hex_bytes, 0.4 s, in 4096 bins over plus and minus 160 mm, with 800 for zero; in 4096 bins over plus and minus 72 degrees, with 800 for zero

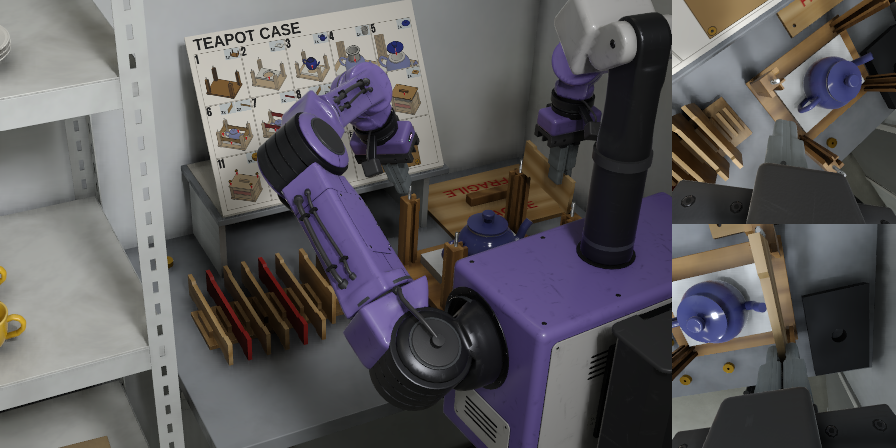R 384 928 1599, -2 100 3, 91 1 41, 6. L 116 921 1555, 35 90 24, 89 -25 -38, 0. Base. Camera 1133, 0 54 84, 100 -1 0

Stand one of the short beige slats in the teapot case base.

7E680A8487FC7E3801FFF800800800800800800FFF800800800
